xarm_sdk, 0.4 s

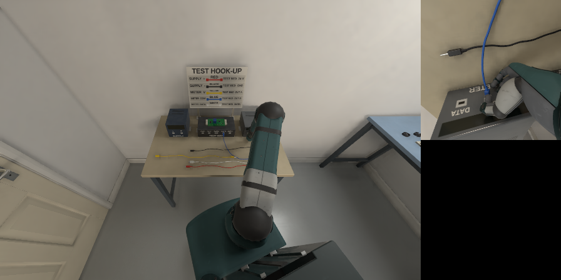R 584 -428 47, 47 -80 -37, 17 49 -86, 12, tips 18 28 106, 18 66 107, 7 43 72. Base. Head -20 50. Camera 13 146 840, 61 -22 -76, -34 -94 0
arm.set_servo_cartesian([584.3, -428.0, 47.5, -113.3, 21.1, -158.7])
arm.set_gripper_position(105)
arm.move_thumb(17.7, 27.8, 106.3)
arm.move_index(17.8, 66.0, 107.4)
arm.move_middle(6.5, 43.3, 72.5)
base.move(0.0, 0.0, 0.0)
head.move(-19.9, 49.6)

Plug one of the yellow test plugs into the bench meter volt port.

arm.set_servo_cartesian([548.2, -390.0, 79.9, -114.5, 22.8, -161.2])
arm.set_gripper_position(104)
arm.move_thumb(17.6, 27.7, 105.8)
arm.move_index(17.8, 66.0, 107.3)
arm.move_middle(6.5, 43.3, 73.1)
base.move(0.1, 0.0, 0.0)
